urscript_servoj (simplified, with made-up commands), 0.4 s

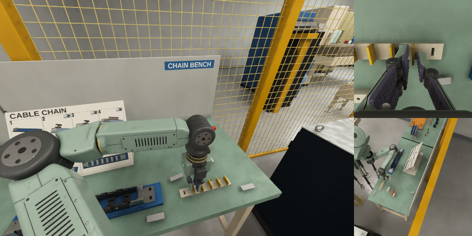R joints -37 108 74 135 66 88 -95, 483 -185 45, -1 -1 -100, 11 99 -1, 13. Torso joints 610. Base. Head -20 31. Camera 241 -31 502, 80 -29 -52, -34 -94 0
servoj([-0.6410, 1.8770, 1.2885, 2.3599, 1.1535, 1.5379, -1.6507])
rq_move(227)
set_torso([0.610])
set_base([0.000, 0.000, 0.0000])
set_head([-0.3500, 0.5476])

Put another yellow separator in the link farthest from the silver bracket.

servoj([-0.6397, 1.8730, 1.3026, 2.3661, 1.1670, 1.5295, -1.6534])
